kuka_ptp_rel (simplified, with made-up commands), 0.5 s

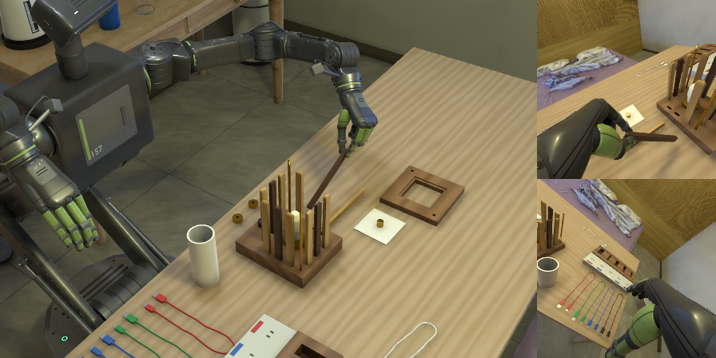R joints 7 115 30 117 -72 78 -142, 368 -325 307, 0 0 -100, 100 0 0, 96, tips 15 -12 123, 21 106 124, 4 106 125, -13 107 122, -28 104 102. L joints 80 65 -65 85 100 -64 12, 553 318 145, -6 -39 -92, -98 21 -3, 0, tips 16 -38 124, 17 -55 126, 6 -45 63, -10 -43 56, -22 -42 51. Torso joints 259. Base. Camera 1195 -808 1128, -47 61 -64, 80 59 -3

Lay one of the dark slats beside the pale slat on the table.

L: PTP_REL {A1 -9.57, A2 5.30, A3 0.64, A4 1.99, A5 6.31, A6 12.05, A7 7.34}
L: GRIP(0.1)
